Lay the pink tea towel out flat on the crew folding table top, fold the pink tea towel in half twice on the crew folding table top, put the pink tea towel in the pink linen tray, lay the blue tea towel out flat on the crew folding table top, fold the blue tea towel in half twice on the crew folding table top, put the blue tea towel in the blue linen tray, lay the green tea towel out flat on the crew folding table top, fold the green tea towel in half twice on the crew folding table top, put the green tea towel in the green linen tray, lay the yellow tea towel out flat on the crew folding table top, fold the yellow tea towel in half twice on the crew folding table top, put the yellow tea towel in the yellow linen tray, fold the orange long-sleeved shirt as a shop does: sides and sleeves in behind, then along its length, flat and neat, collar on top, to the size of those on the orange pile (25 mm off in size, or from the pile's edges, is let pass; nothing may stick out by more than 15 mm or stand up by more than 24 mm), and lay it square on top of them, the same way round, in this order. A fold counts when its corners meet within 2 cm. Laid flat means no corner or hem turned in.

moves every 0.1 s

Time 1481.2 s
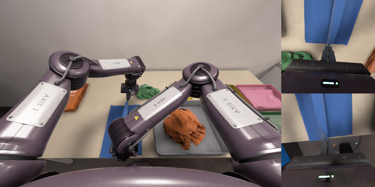C550 R476643279479597513597522492002e543553312 L476642359479598493403479491001e445545312 E500550

hold
L500500498
hold
hold
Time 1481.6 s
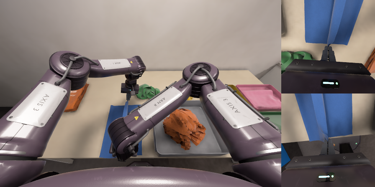C550 R476643279479597513597522492002e543553312 L476642359479598493403479491001e445545312 E500550

hold
hold
R499501499500502500500 L498501498501498500500
R500501499499504501500 L498501498501496501500
R500501499498508503500 L499501498502492502500
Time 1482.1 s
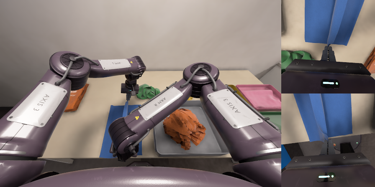C550 R476643279479597513597523489002e544554312 L476642359479598493403478488001e445545312 E500550

R500502499497512504500 L500502499503489503500e519499499
R501503499496514505500 L500502499504487503500e521500497
R502503499496515505500 L499501500504485504500
R502502499496515505500 L499502499504484504500
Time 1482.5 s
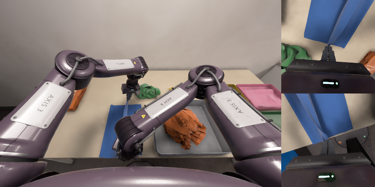C550 R477642279474596512589529466002e549556312 L477641360475597493410474465001e449545312 E500550

R501501499496515505500 L499501499504485503500
R501502499496515505500 L498503498504485504500
R501502499496515505500 L498502499504485504500e524506496
R501502499496515505500 L499502499504485504500e526505495
